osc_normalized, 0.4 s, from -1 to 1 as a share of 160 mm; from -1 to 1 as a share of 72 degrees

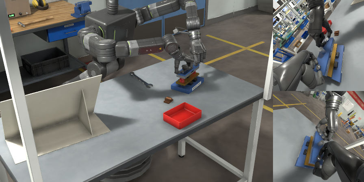R 566 -65 101, 0 0 -100, 27 96 0, 12, tips 17 28 107, 17 67 108, 6 43 74, -10 40 66, -21 39 60. L 566 64 100, 0 0 -100, -70 71 1, 13, tips 18 -27 107, 17 -67 108, 7 -44 74, -10 -40 66, -21 -39 59. Base. Camera 1408 -1533 909, -54 69 -47, 80 60 -4

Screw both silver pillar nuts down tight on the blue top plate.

[-0.002, 0.017, 0.003, 0.000, 0.003, 0.485, 0.74, 0.000, 0.000, 0.000, 0.000, 0.000, 0.000, 0.000, 0.000, 0.000, 0.000, 0.000, 0.000, 0.000, 0.000, 0.000, -0.014, 0.004, -0.005, 0.003, 0.002, 0.483, 0.73, 0.000, 0.000, 0.000, 0.000, 0.000, 0.000, 0.000, 0.000, 0.000, 0.000, 0.000, 0.000, 0.000, 0.000, 0.000, 0.000, 0.000, 0.000]
